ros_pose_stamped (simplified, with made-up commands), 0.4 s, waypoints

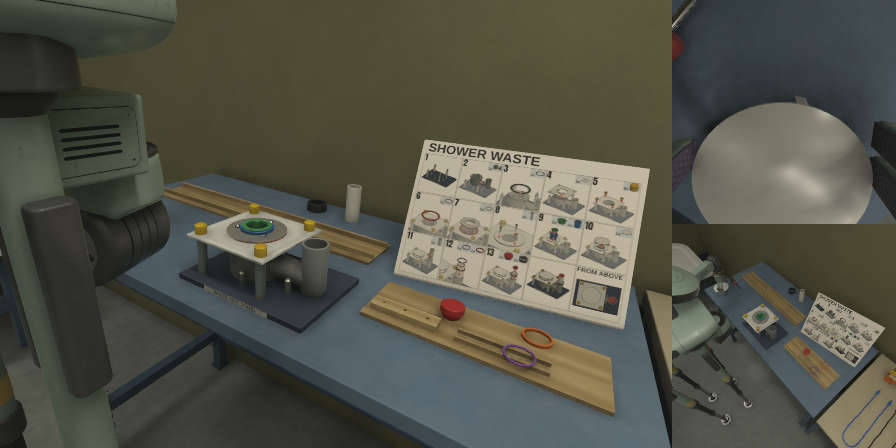R 483 500 878, 0 0 -100, -71 -71 0, 117. Base. Camera -25 -473 1252, 81 46 -37, 52 -85 7
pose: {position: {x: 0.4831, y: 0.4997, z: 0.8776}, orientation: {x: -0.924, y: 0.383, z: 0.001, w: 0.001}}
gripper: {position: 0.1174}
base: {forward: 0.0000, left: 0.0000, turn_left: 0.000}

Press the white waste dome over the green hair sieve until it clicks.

pose: {position: {x: 0.4923, y: 0.3899, z: 0.9462}, orientation: {x: -0.940, y: 0.341, z: 0.002, w: 0.002}}
gripper: {position: 0.1080}
base: {forward: 0.0000, left: 0.0001, turn_left: 0.000}
